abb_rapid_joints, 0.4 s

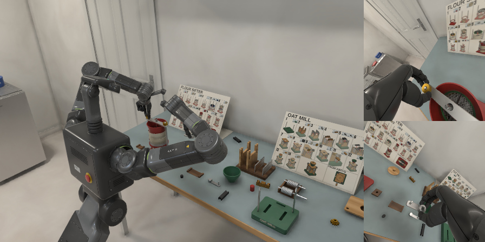R joints 131 58 -96 130 -95 87 -106, 395 -200 282, 0 0 -100, 100 -4 0, 15, tips 15 33 124, 24 63 125, 5 62 125, -10 43 56, -22 42 51. L joints 140 29 -124 112 95 -95 131, 446 196 245, 2 2 -100, -47 -88 -2, 19, tips 16 -29 124, 24 -63 125, 6 -63 125, -10 -40 60, -21 -40 54. Torso joints 262. Base. Camera -492 -1056 991, 62 64 -46, 70 -71 -6
T_ROB_R: MoveAbsJ [130.7,57.7,-96.4,129.8,-94.8,86.6,-106.0], vmax, fine, tool0;
T_ROB_R: g_MoveTo 14.5;
T_ROB_R: Set_thumb [14.9,32.7,123.7];
T_ROB_R: Set_index [23.9,62.7,125.2];
T_ROB_R: Set_middle [5.4,61.8,124.8];
T_ROB_R: Set_ring [-9.8,43.1,55.6];
T_ROB_R: Set_little [-21.9,41.6,50.7];
T_ROB_L: MoveAbsJ [140.0,28.6,-123.6,111.9,95.5,-95.1,130.8], vmax, fine, tool0;
T_ROB_L: g_MoveTo 19.3;
T_ROB_L: Set_thumb [16.0,-28.8,124.0];
T_ROB_L: Set_index [23.7,-62.8,125.4];
T_ROB_L: Set_middle [6.1,-63.3,125.2];
T_ROB_L: Set_ring [-9.6,-40.0,59.8];
T_ROB_L: Set_little [-20.7,-39.7,54.1];
Set_torso [261.6];
Set_base [0.0,0.0,0.0];

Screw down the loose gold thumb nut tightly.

T_ROB_R: MoveAbsJ [130.8,57.6,-96.3,129.8,-94.7,86.7,-106.0], vmax, fine, tool0;
T_ROB_R: g_MoveTo 0.2;
T_ROB_R: Set_thumb [15.6,43.8,120.1];
T_ROB_R: Set_index [22.7,56.0,123.3];
T_ROB_R: Set_middle [6.3,56.0,122.6];
T_ROB_R: Set_ring [-9.9,43.4,55.4];
T_ROB_R: Set_little [-21.6,41.6,50.7];
T_ROB_L: MoveAbsJ [141.9,42.6,-122.1,122.8,81.9,-79.7,100.0], vmax, fine, tool0;
T_ROB_L: g_MoveTo 4.5;
T_ROB_L: Set_thumb [15.7,-39.7,121.0];
T_ROB_L: Set_index [22.7,-57.2,124.0];
T_ROB_L: Set_middle [6.1,-58.4,123.3];
T_ROB_L: Set_ring [-9.7,-40.6,58.0];
T_ROB_L: Set_little [-20.7,-40.3,52.3];
Set_base [-0.1,0.0,0.0];
